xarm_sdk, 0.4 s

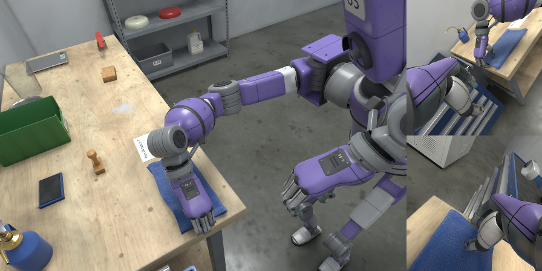R 615 -34 170, 0 -7 -100, 0 100 -7, 38, tips 15 20 124, 21 73 125, 4 73 125, -13 74 122. L 450 127 326, 0 0 -100, -91 42 0, 38, tips 15 -20 124, 21 -73 125, 4 -73 125, -12 -74 122. Camera 715 290 767, -28 -67 -69, -88 47 -10
right.set_servo_cartesian([614.9, -34.0, 170.4, -176.1, 0.1, -179.9])
right.set_gripper_position(336)
right.move_thumb(14.7, 20.4, 124.3)
right.move_index(20.8, 73.3, 125.2)
right.move_middle(3.8, 73.5, 125.3)
right.move_ring(-12.7, 73.8, 121.8)
left.set_servo_cartesian([450.4, 126.8, 326.3, 180.0, 0.0, -115.1])
left.set_gripper_position(340)
left.move_thumb(14.7, -19.9, 124.2)
left.move_index(20.8, -73.3, 125.3)
left.move_middle(3.8, -73.4, 125.3)
left.move_ring(-12.5, -73.8, 121.7)

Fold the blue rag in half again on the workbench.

right.set_servo_cartesian([614.8, -36.6, 167.3, -176.1, 0.1, -179.9])
right.set_gripper_position(217)
right.move_thumb(14.6, 26.7, 124.5)
right.move_index(20.8, 65.9, 125.2)
right.move_middle(3.8, 65.0, 125.4)
right.move_ring(-12.6, 65.3, 121.7)
left.set_servo_cartesian([450.4, 126.8, 326.2, 180.0, 0.0, -115.1])
left.set_gripper_position(339)
left.move_index(20.8, -73.1, 125.9)
left.move_middle(3.8, -72.9, 125.3)
left.move_ring(-12.5, -73.5, 121.9)
